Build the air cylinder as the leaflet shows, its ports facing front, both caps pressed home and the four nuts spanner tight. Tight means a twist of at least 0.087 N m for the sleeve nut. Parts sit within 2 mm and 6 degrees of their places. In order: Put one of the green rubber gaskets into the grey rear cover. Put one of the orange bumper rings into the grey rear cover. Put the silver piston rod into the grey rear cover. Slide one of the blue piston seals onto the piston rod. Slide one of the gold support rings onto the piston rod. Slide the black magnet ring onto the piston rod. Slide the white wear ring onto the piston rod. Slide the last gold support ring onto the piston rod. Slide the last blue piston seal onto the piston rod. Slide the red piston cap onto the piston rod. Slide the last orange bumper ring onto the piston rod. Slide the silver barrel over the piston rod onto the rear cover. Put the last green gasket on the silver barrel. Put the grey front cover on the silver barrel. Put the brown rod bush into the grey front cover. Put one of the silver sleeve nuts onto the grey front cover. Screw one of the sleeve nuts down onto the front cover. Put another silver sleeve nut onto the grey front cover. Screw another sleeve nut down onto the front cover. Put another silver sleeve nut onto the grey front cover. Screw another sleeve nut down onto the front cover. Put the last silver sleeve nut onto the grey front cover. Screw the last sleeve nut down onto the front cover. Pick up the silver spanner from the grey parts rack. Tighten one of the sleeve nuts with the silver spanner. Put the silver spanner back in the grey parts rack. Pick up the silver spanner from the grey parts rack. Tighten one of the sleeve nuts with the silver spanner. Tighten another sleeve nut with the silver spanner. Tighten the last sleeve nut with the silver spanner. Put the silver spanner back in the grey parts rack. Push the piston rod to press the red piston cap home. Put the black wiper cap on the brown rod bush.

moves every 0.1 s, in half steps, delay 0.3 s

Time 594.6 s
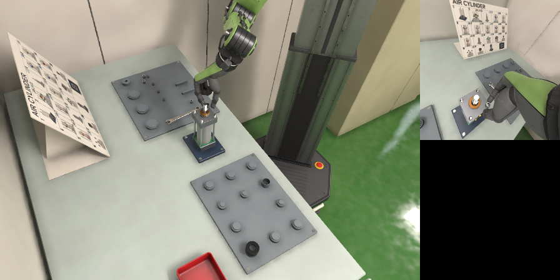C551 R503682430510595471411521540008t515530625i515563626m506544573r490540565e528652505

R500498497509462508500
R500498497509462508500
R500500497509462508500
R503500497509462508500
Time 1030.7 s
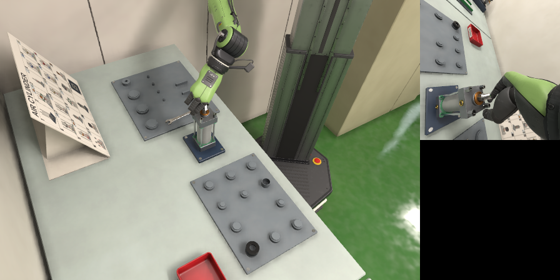C551 R493682424460590515467501406008t515531624i515564626m506544574r490540566e512626512

R501502501503490505500r500501500
Rr500500501
hold
Rt500503500i500495500
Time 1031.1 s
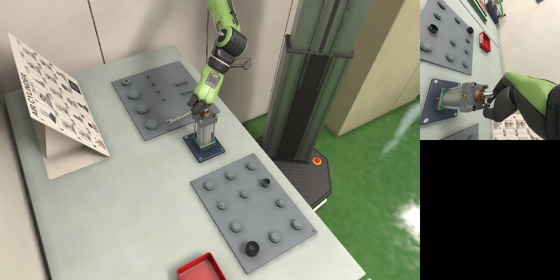C551 R493682424451587512484504401005t515532624i515561625m506544574r490541566e511625514

R501500499500500500500t500504500
Rt500504500
Ri501496498r500500499
R501500501t501506498i502492497m501499498r500500497
Rt501510496i502488495m501500497
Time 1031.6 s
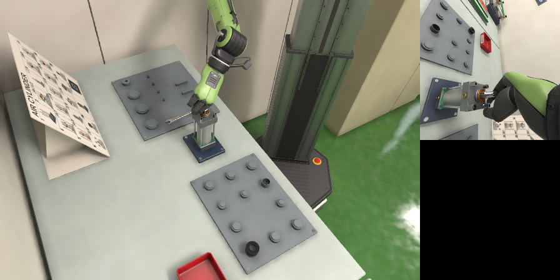C551 R493682424451586511485504401002t515534624i516558626m506544574r490540567e512625514

R501500501499502499500t501511496m500500497r500500497
R500500500497508497500i502488496m500500497r500500497
R500498500497514495500m500500497r500500497
R500498500494524492500m500500497r500500497
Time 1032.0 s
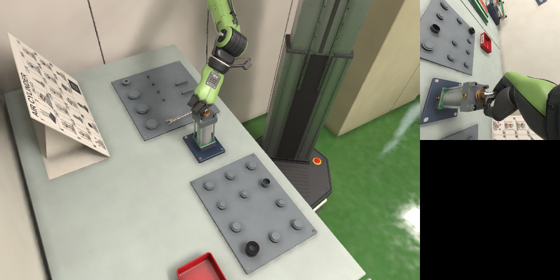C551 R493682424451587511484504401000t515536624i516556625m507544572r490540563e511625514

R497498500492530488500t502511497m500500497r500500497
R497498500489532488500
R497498500489534488500m500500497r500501497
R497498500491534489500
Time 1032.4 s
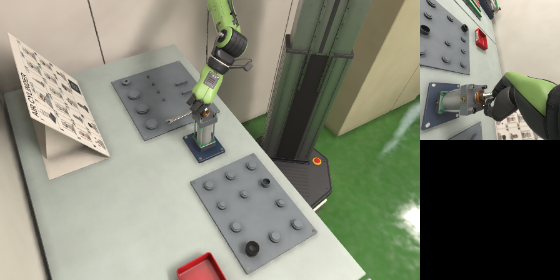C551 R493682424459590514469501405000t515536624i517556625m506544568r490540559e512626513

R499500501491534489500m500500497
R499500501491534489500r500501499
R499498501491534489500
R499498501490534491500t503510497m500501499r500502499
